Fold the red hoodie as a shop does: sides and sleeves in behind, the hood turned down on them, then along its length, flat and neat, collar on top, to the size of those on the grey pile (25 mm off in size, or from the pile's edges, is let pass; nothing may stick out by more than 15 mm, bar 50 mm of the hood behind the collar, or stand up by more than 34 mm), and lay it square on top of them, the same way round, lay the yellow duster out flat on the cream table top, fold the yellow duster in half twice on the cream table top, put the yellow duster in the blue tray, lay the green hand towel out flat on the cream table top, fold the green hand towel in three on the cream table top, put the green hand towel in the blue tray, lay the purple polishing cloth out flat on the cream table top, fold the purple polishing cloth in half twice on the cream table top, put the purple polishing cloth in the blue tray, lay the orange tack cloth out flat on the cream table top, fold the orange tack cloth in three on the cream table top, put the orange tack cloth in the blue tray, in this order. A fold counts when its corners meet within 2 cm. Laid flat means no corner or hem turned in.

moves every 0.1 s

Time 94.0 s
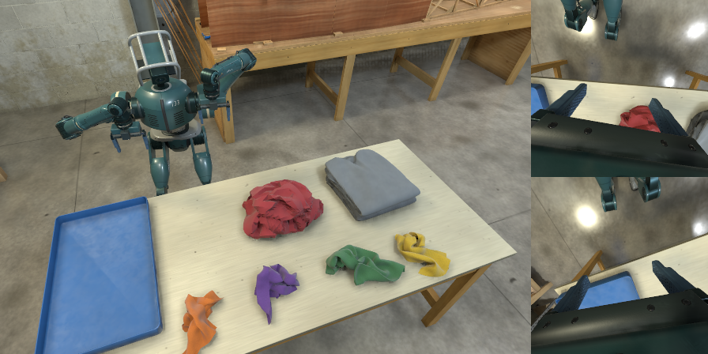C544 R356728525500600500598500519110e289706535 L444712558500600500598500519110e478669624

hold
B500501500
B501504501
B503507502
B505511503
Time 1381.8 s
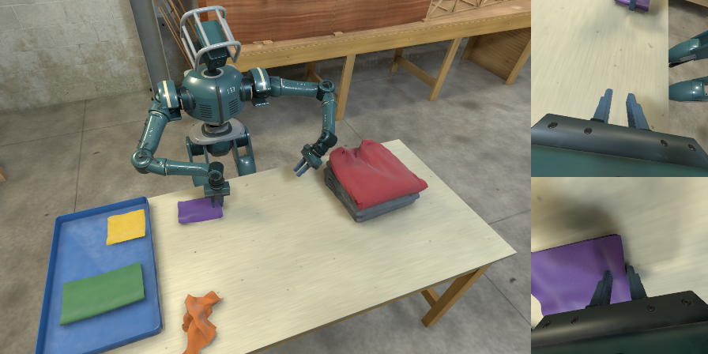C544 R446784492492600498597508524025e375721498 L538760522439577480469500595026e575701605

R496506500500500502497
R495506500500500503500
R495506500500500503495
R494506500
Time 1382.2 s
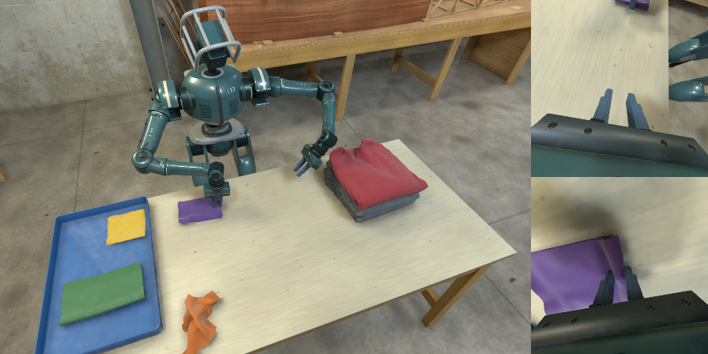C544 R445784492490599497597510524019e376721498 L538760522439577480469500595026e575701605

hold
R495505500500500502500
hold
hold
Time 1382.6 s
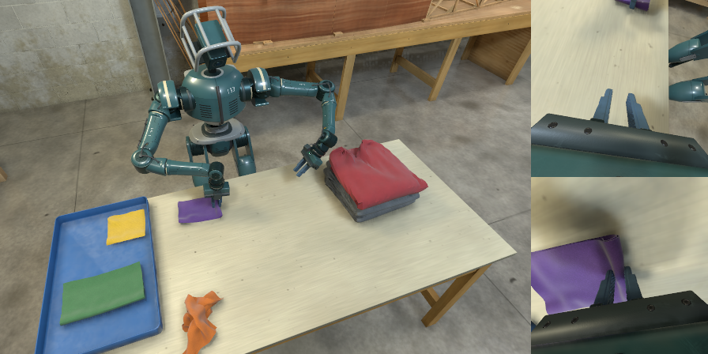C544 R445784492490599497596511524018e376721498 L538760522439577480469500595026e575701605

R496506500500500501504
hold
hold
R498506500500500501496
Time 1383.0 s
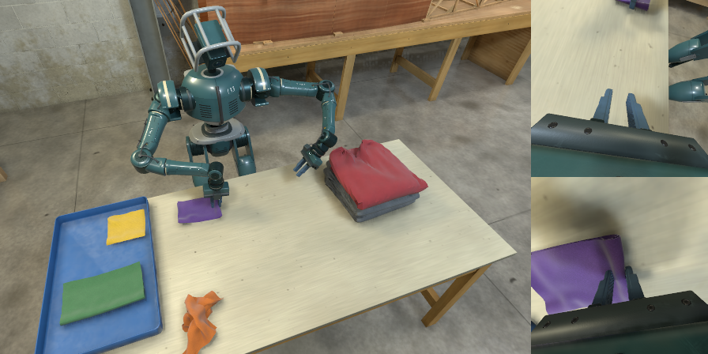C544 R444784492490599497596511524021e376721498 L538760522439577480469500595026e575701605

hold
hold
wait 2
R497505500500500502494
R496506500
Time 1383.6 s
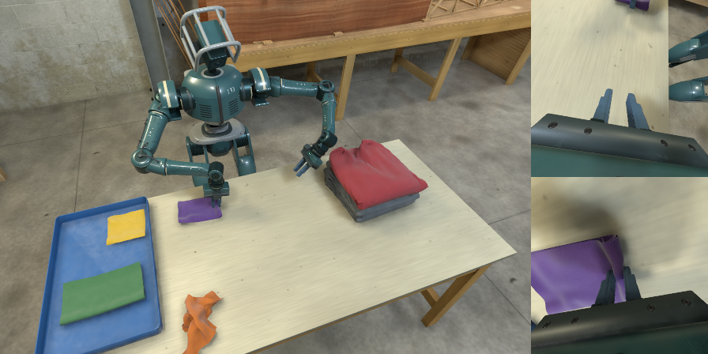C544 R444784492489599497596511524015e376721498 L538760522439577480469500595026e575701605

R496506500500500501494
R495506499500501502500
R495505499
R494506499500500502500
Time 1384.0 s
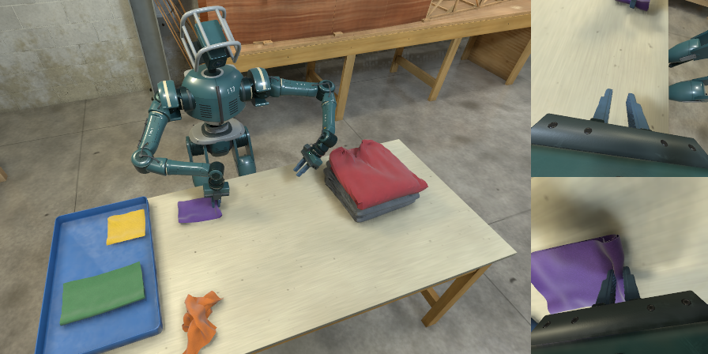C544 R444784492488599496596512523014e376721498 L538760522439577480469500595026e575701605

R494506499500500502493
R493505499500500503500
R493505499500500503494
R494506499500500503494
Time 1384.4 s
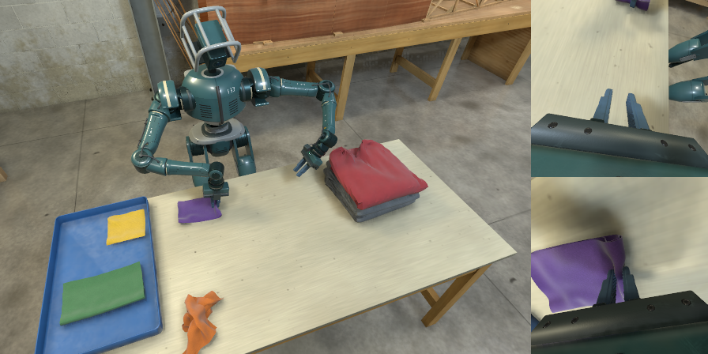C544 R443784492487599496596514524013e376720498 L538760522439577480469500595026e575701605

R495506499500500504494
hold
hold
hold
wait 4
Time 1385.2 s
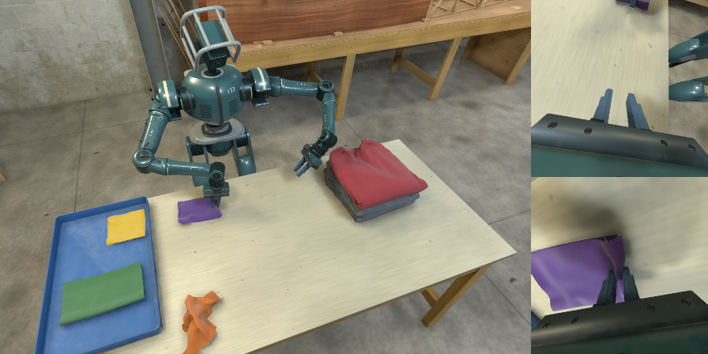C544 R443784492485599496596516524012e377720497 L538760522439577480469500595026e575701605

R494498499
R493490499499501503500
R496484499
R497482500500500501500
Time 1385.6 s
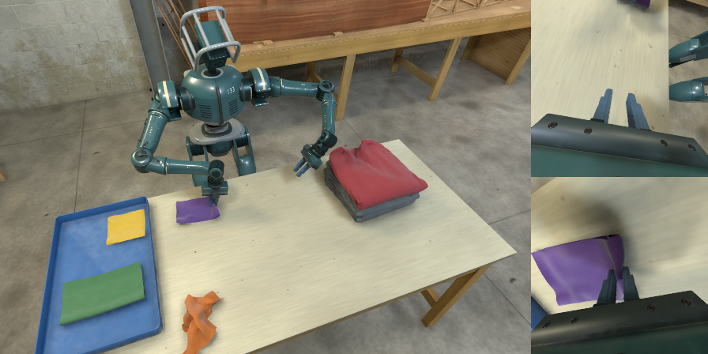C544 R441780491482598495596518523012e376718497 L538760522439577480469500595026e575701605

R495481498
R493482496500500499500
R492481497
R491481498501500499500
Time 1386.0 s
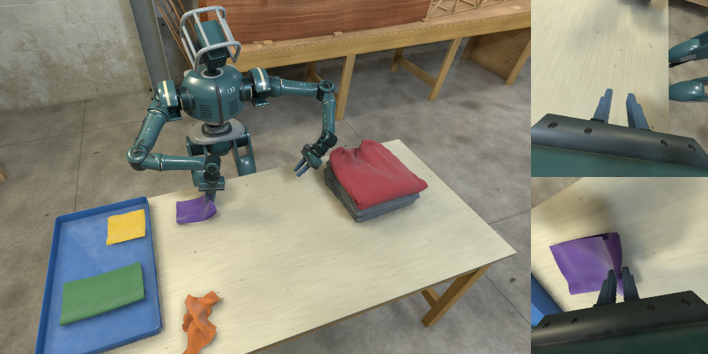C544 R438772490483598495596518523012e373714496 L538760522439577480469500595026e575701605

R491481497501500499500
R492483496500500499500
R495490498500500499500
hold
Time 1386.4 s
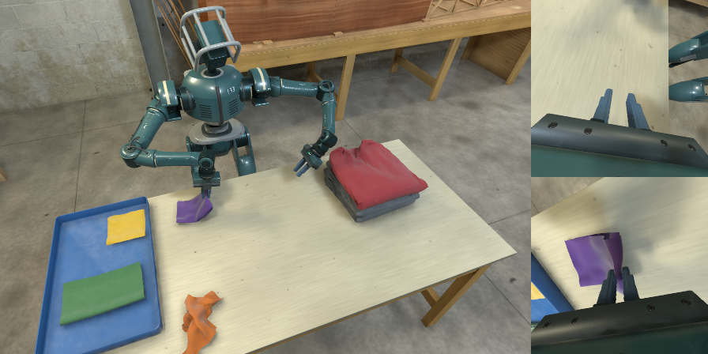C544 R435765489485599496596516523012e368711497 L538760522439577480469500595026e575701605

hold
R501500500
hold
hold
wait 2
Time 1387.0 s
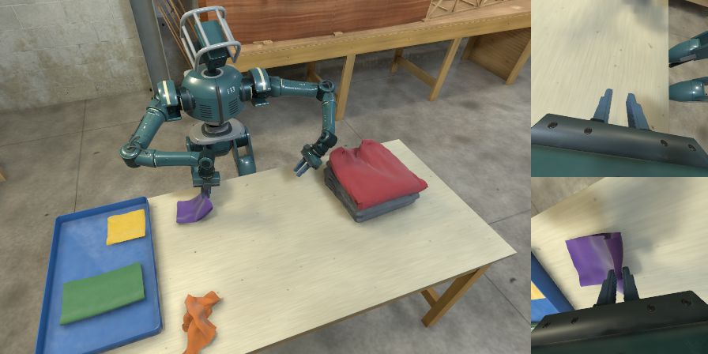C544 R435765489485599496596516523012e369711496 L538760522439577480469500595026e575701605

R491483495501500499500
R481466490501499497500
R478460489501499497500
R478462489501499498500
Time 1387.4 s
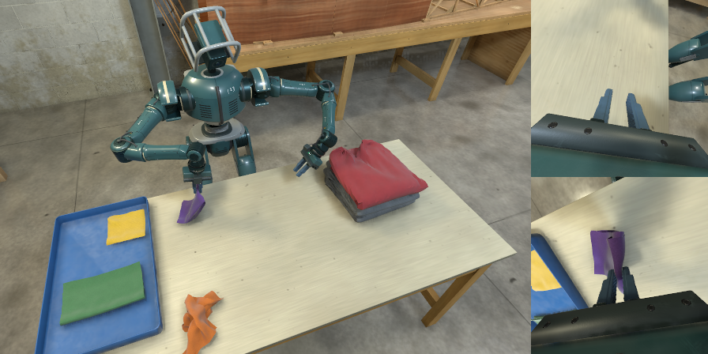C544 R428751485489599497596512525012e361705498 L538760522439577480469500595026e575701605

R481470484501499497500
R482478478501499497500
R483482475501499498500
R484483474501500497500
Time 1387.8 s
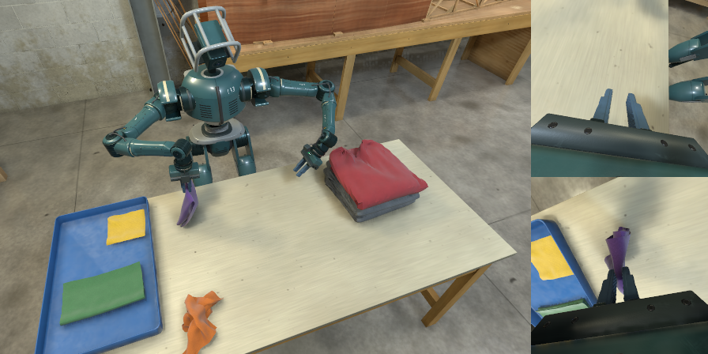C544 R421742476492600499596508526012e354700500 L538760522439577480469500595026e575701605

R483482475500500497500
R483483475500499498500
R485489472500499498500
R487497469500499498500
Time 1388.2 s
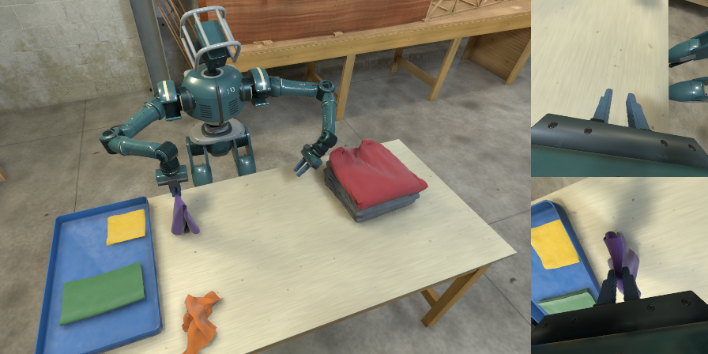C544 R413735463497600500596503527012e352697501 L538760522439577480469500595026e575701605

R487500468500499499500
R486500467500498499500
R486500467500498499500
R487500470500499499500
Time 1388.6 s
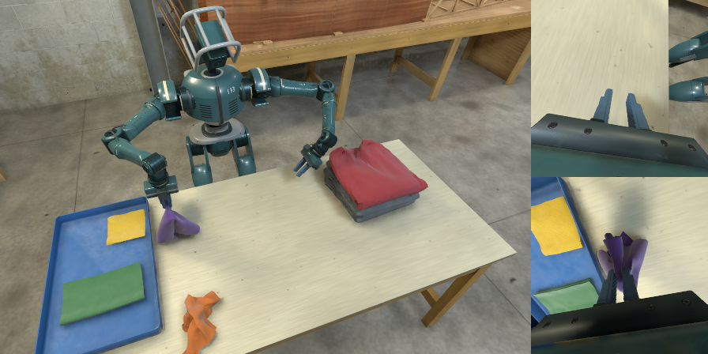C544 R407735448499600501595501530011e355697500 L538760522439577480469500595026e575701605

R492500482
hold
hold
hold
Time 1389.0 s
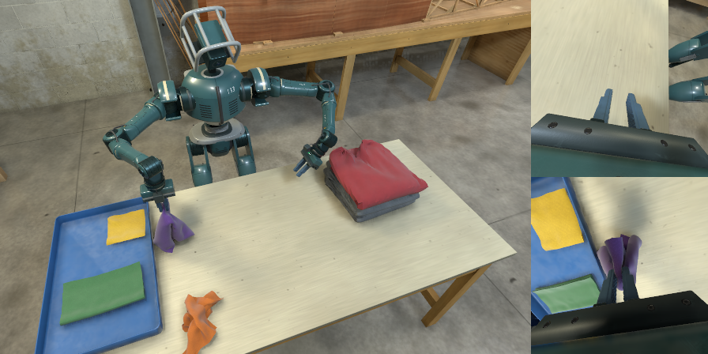C544 R406735446499600500595500530011e356696499 L538760522439577480469500595026e575701605

R500500500
hold
hold
R501500500
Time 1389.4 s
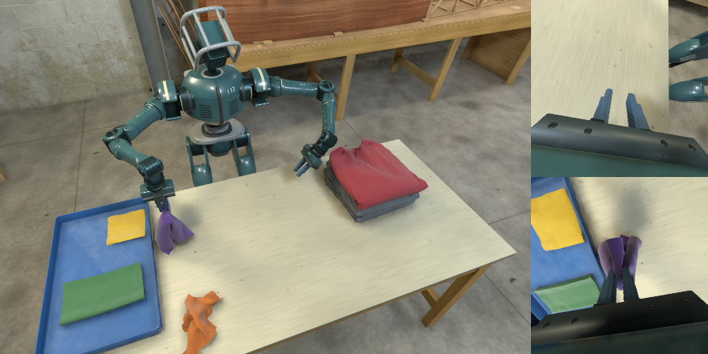C544 R406735445499600501595500530011e356696499 L538760522439577480469500595026e575701605

hold
R502500501 B500499500
B501497500
R502500501 B501497500
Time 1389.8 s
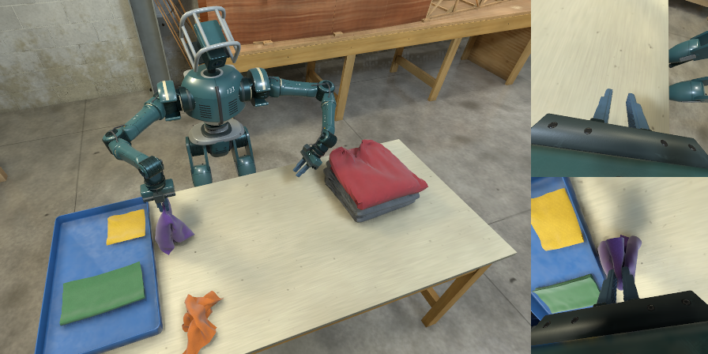C544 R406735445499600500595501530011e356696499 L537760521439577480469500595026e574701605

R503500502 B501497500
R505500503 B501496500
R505500503 B501495500
R504501502 B501494500
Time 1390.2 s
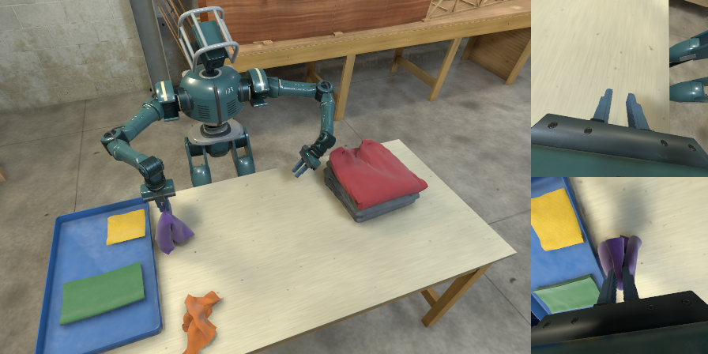C544 R406735445499600500595501530011e355696498 L535760520439577480469500595026e573701604

R505500503 B501494500
R507500503 B501493500
R507500504 B502492500
R507500504 B502492500
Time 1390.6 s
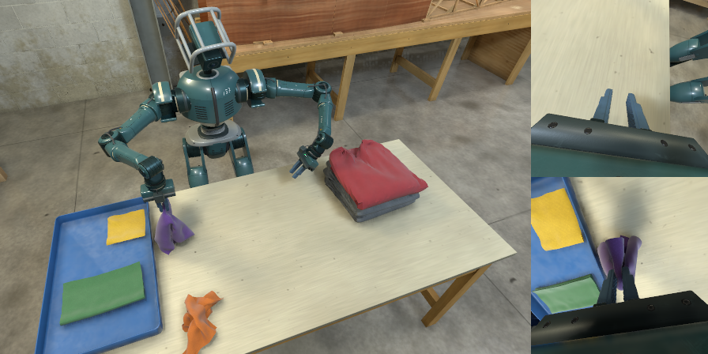C544 R406735446499600500595501530011e353696496 L533761519439577480469500595026e570701603

R507500504 B502492501
R509499505 B502491501
R509500505 B502490500
R509500505 B502489500
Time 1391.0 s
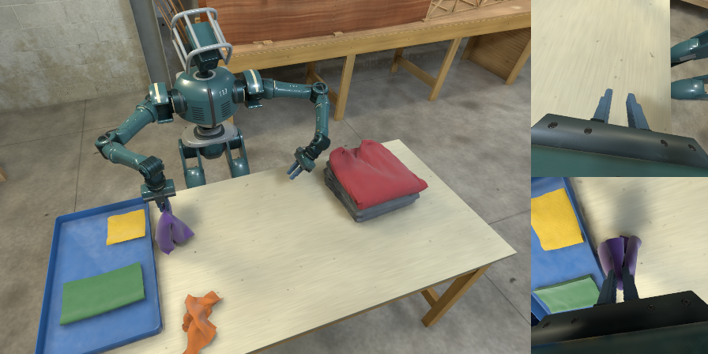C544 R406735445499600501595501530011e351697493 L529761517439577480469500595026e567701601

R510500505 B502489500
R510500506 B502488500
R511500506 B503488500
R511500506 B503488500
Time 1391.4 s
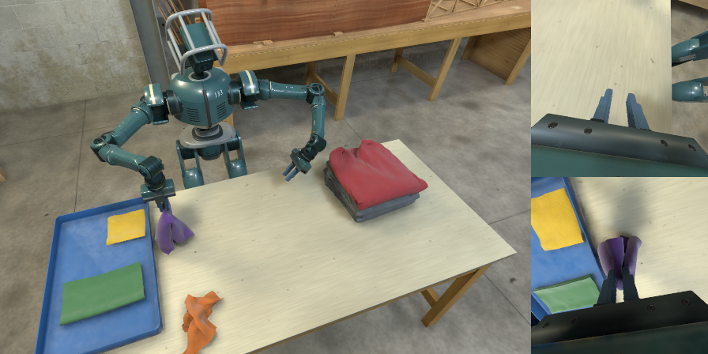C544 R406735445499600500595500530011e348697490 L524760514439577480469500595026e562701598

R511500506 B503487500
R512500507 B503486500
R512500507 B503486501
R512500507 B503486501
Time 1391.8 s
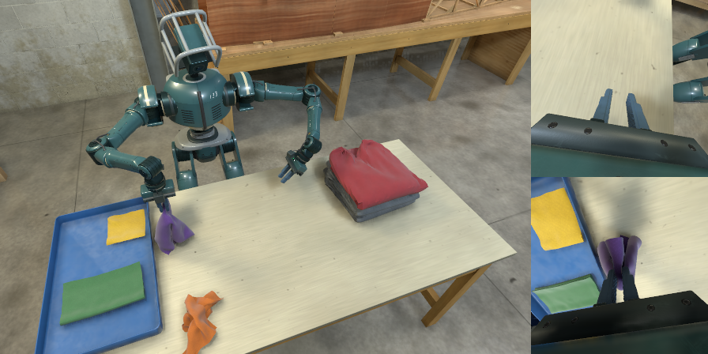C544 R406735445499600501595500530011e345697485 L519760511439577480469500595026e557701595

R513500508 B503486500
R513500507 B503485500
R513500507 B503485500
R514500508 B503484500
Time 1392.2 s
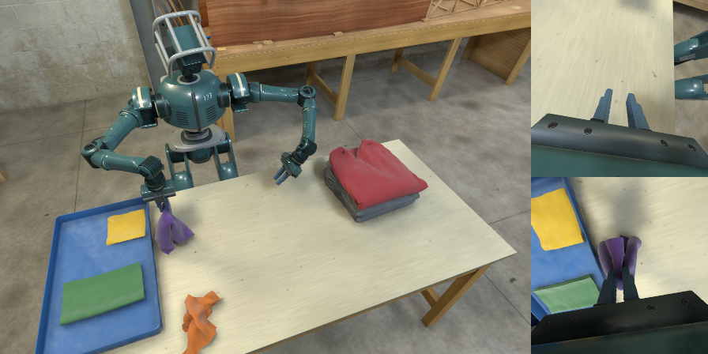C544 R406735446499600501595501530011e343697481 L513760508439577480469500595026e551701592

R515500508 B504484500
R514500508 B504484500
R514500508 B503484500
R514499508 B503484501
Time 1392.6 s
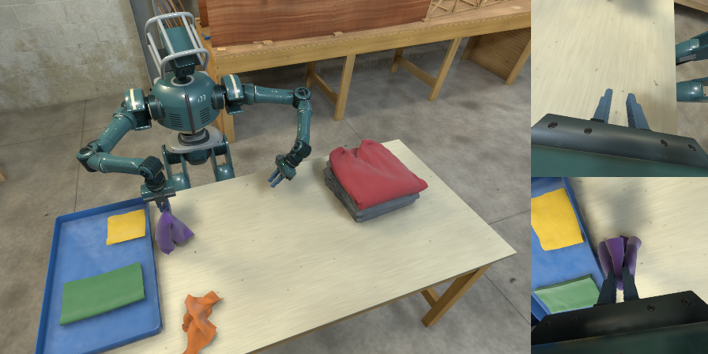C544 R406735446499600501595501530011e340697476 L507761504439577480469500595026e544701588

R515499508 B504484501
R515500508 B504483500
R515501508 B504483500
R514500509 B503483500
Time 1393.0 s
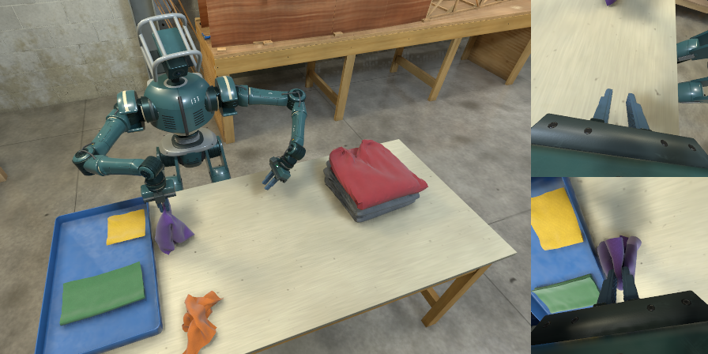C544 R406735445499600501595501530011e339697472 L500760500439577480469500595026e538701585

R515500509 B503483500
R515500509 B504483500
R515500508 B504483501
R515500507 B504484501
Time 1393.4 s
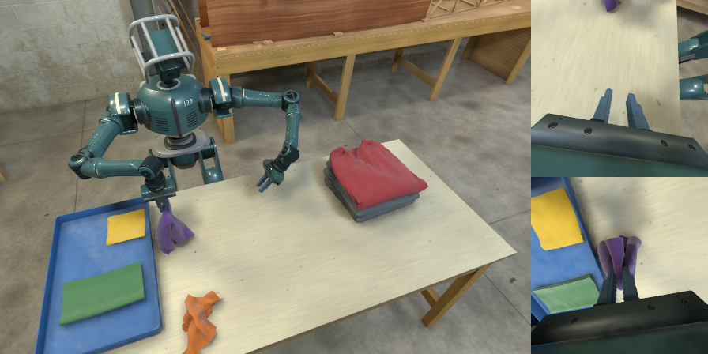C544 R406735445499600501595501531011e337697467 L493761496439577480469500595026e531701581

R515499508 B503484500
R515499509 B503484500
R513500508 B504484500
R514500508 B504484500
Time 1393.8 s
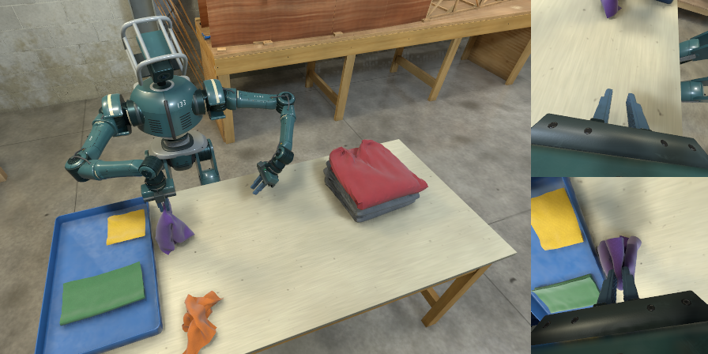C544 R406735445499600500595501531011e336697463 L487760493439577480469500595026e525701577

R514500507 B503484500
R514500508 B503484501
R513500508 B503485501
R513500507 B503485500
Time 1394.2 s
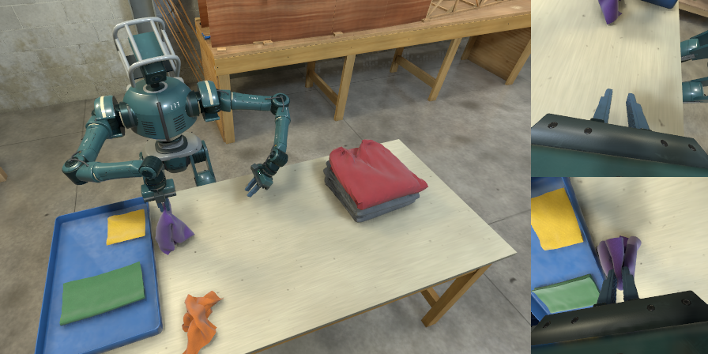C544 R407735446499600501595501531011e335697459 L481761489439577480469500595026e518701574

R513500507 B503485500
R513500508 B504486500
R512500507 B503486500
R512500506 B503486500
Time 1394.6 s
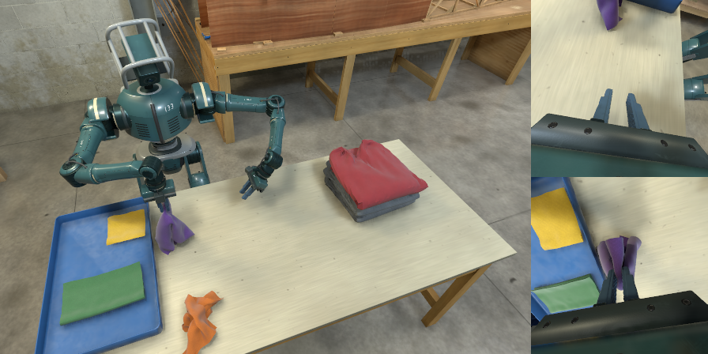C544 R407735445499600501595501531011e334697456 L476761486439577480469500595026e513701571

R512500507 B503487500
R511500506 B503488500
R511500506 B502488501
R510499506 B502488501
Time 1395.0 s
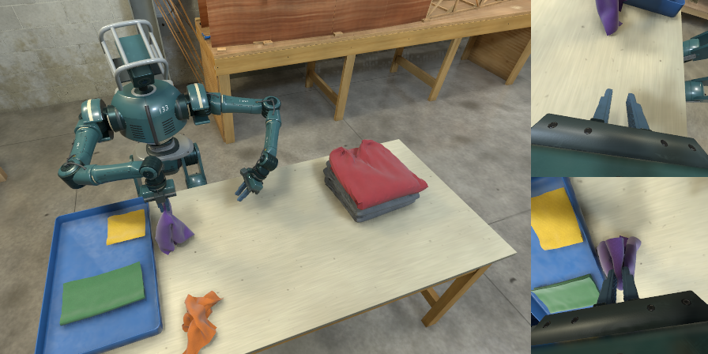C544 R407735446499600501595501531011e334696454 L471761483439577480469500595026e508701568

R510499506 B503489500
R509500505 B503489500
R509501504 B502490500
R508500505 B502491500
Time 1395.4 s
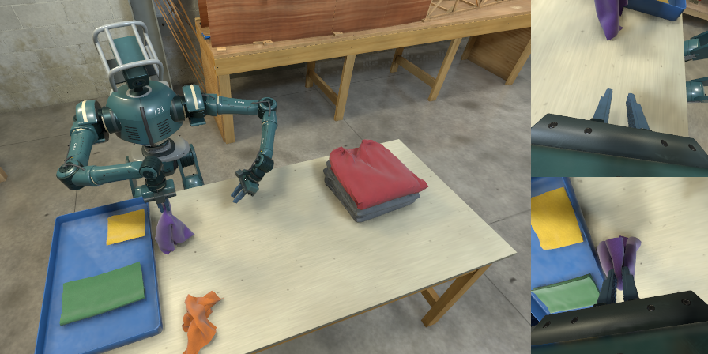C544 R407735445499600501595501531011e334696452 L467760481439577480469500595026e503701565

R508499505 B502491500
R508500504 B502492500
R506500503 B501492500
R506500503 B501493500
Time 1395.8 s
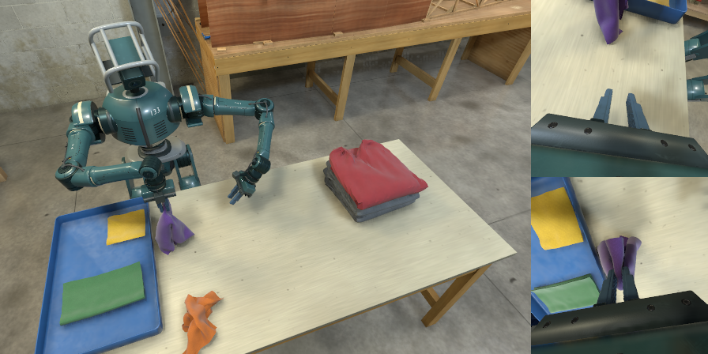C544 R406735445499600501595501531011e334696451 L464761479439577480469500595026e500701563

R506500504 B501494500
R505500503 B501495500
R504500502 B501495500
R503500502 B501495500
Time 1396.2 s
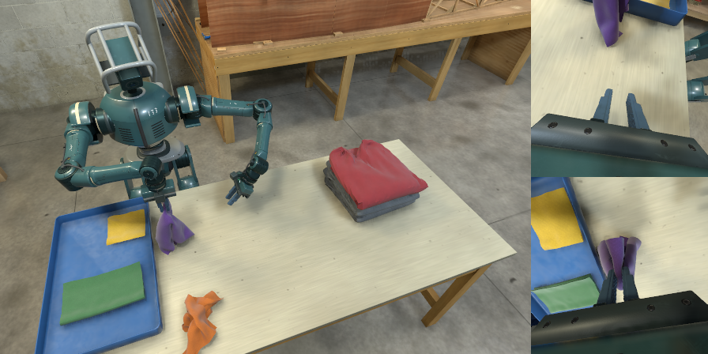C544 R406735445499600501595500531011e333696450 L461760478439577480469500595026e498701562

R503500502 B501496500
R503500502 B501497500
hold
R501500500 B500499500
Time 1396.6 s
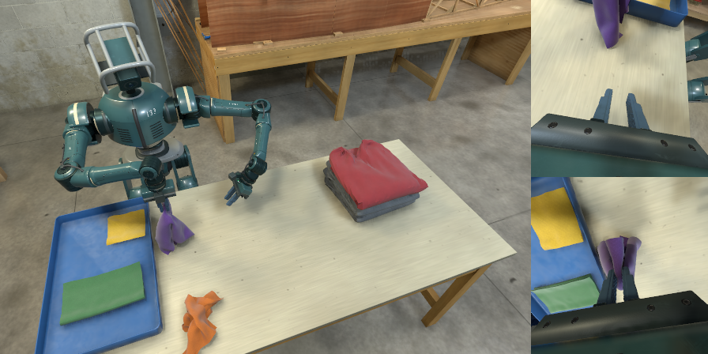C544 R406735445499600501595500531011e333696450 L460761477439577480469500595026e497701561

R501500500
hold
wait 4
R499500500
R494500497500500498500
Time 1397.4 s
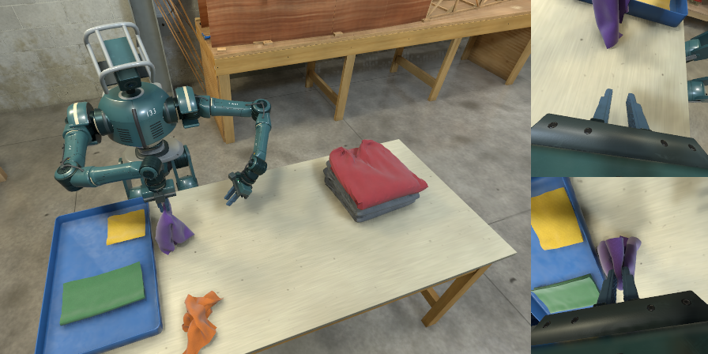C544 R406735445499600500595500531011e333696450 L460761477439577480469500595026e497701561

R488499495501501496500
R485499494502501496500
R485500494501501496500
R486501495501501496500
